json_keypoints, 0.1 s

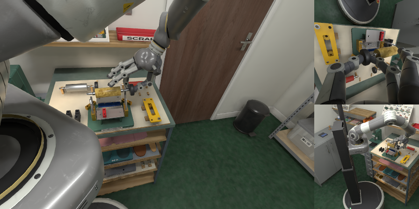R 524 102 984, -32 33 -89, -61 64 46, 12, tips 0 -20 174, 30 95 176, 0 15 178, -30 95 177. Base. Camera 65 -191 1374, 70 26 -66, 45 -88 13
{"arm": {"points": [562.5, 62.4, 1090.1, 533.5, 92.1, 976.4, 513.8, 112.5, 991.3], "thumb": [0.0, -20.1, 174.4], "index": [30.3, 94.8, 176.1], "middle": [0.0, 15.2, 177.6], "ring": [-30.3, 94.6, 176.5]}, "base": [0.0, 0.0, 0.000]}

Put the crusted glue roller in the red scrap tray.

{"arm": {"points": [563.1, 60.4, 1103.3, 529.6, 95.1, 993.0, 517.4, 107.7, 1002.5], "thumb": [0.0, 5.9, 161.4], "index": [30.3, 94.6, 176.2], "middle": [0.0, -25.5, 153.1], "ring": [-30.3, 94.6, 176.6]}}
